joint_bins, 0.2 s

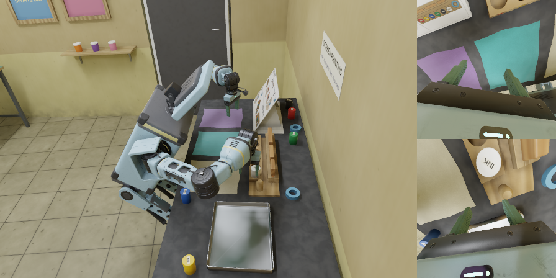R joints 133 41 -89 103 99 -96 -17, 512 -186 119, 0 0 -100, 99 -16 0, 69. L joints 155 63 -100 121 -68 99 28, 414 294 181, 0 0 -100, -50 -87 0, 84. Torso joints 310. Base. Camera 530 -1290 1112, -14 80 -58, 99 12 -9

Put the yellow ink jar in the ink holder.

128 151 130 146 128 126 137 160 128 128 128 128 128 128 128 194 128 128 128 128
